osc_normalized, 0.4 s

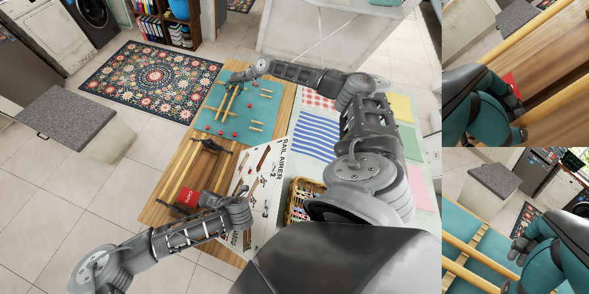R 558 -544 981, 10 5 -99, 92 37 11, 28, tips 15 25 124, 23 68 125, 6 68 125, -10 41 66. L 269 -64 921, 0 0 -100, -94 -34 0, 9, tips 15 -33 124, 24 -58 125, 7 -57 125, -10 -43 56. Base. Camera 200 -45 1588, 28 -31 -91, -74 -67 0

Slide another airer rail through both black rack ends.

[0.183, -0.304, -0.149, 0.028, -0.073, 0.001, 0.41, 0.000, 0.000, 0.000, 0.000, 0.000, 0.000, 0.000, 0.000, 0.000, 0.000, 0.000, 0.000, 0.000, 0.000, 0.000, 0.000, 0.000, 0.000, 1.00, 0.000, 0.000, 0.000, 0.000, 0.000, 0.000, 0.000, 0.000, 0.000, 0.000, 0.000, 0.000, 0.000, 0.000, 0.000]
